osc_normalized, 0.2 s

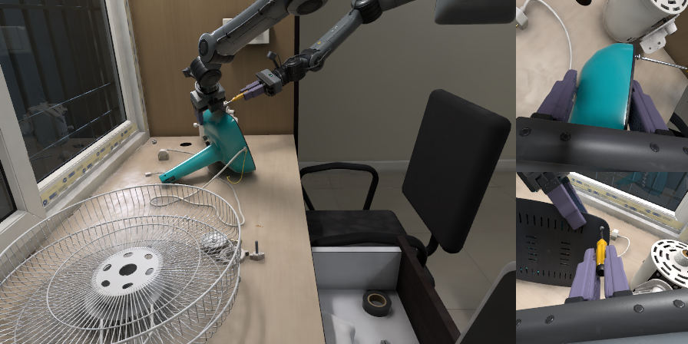R 650 168 209, 52 79 -32, 84 -43 32, 12. L 691 323 166, 42 -50 -76, -48 -83 28, 61. Base. Camera -49 1216 461, 49 -78 -40, -85 -52 -3

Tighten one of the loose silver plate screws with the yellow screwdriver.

[0.013, 0.017, -0.006, 0.000, 0.000, 0.000, 1.00, 0.000, 0.000, 0.000, 0.000, 0.000, 0.000, 0.49, 0.000, 0.000, 0.000]
